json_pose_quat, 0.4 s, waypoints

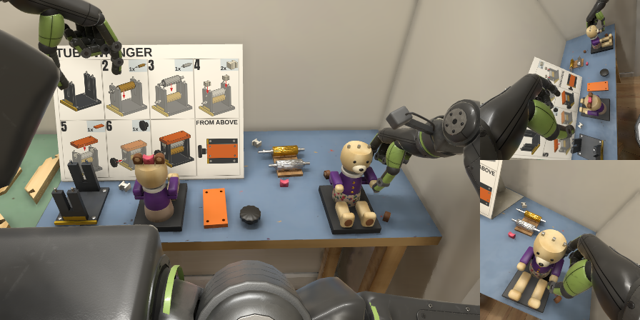R 405 -485 94, 1 28 -96, 100 0 1, 31, tips 15 15 125, 16 76 125, 6 45 62, -10 42 56, -22 42 51. L 389 1 321, 0 0 -100, -57 82 0, 43, tips 15 -7 124, 15 -86 125, 6 -43 74, -10 -41 65, -21 -39 60. Camera -109 -205 546, 78 -3 -62, -4 -100 0
{"right": {"position": [0.405, -0.485, 0.094], "rotation": [0.096, -0.698, -0.702, -0.103], "gripper": 0.031, "thumb": [0.015, 0.015, 0.125], "index": [0.016, 0.076, 0.125], "middle": [0.006, 0.045, 0.062], "ring": [-0.010, 0.042, 0.056], "little": [-0.022, 0.042, 0.051]}, "left": {"position": [0.389, 0.001, 0.321], "rotation": [0.001, -0.299, 0.954, -0.002], "gripper": 0.043, "thumb": [0.015, -0.007, 0.124], "index": [0.015, -0.086, 0.125], "middle": [0.006, -0.043, 0.074], "ring": [-0.010, -0.041, 0.065], "little": [-0.021, -0.039, 0.060]}}

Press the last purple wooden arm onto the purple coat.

{"right": {"position": [0.405, -0.487, 0.092], "gripper": 0.016, "thumb": [0.017, 0.038, 0.121], "index": [0.018, 0.053, 0.120], "ring": [-0.011, 0.042, 0.056], "little": [-0.021, 0.041, 0.051]}, "left": {"index": [0.015, -0.087, 0.125], "middle": [0.006, -0.044, 0.074], "little": [-0.021, -0.039, 0.059]}}
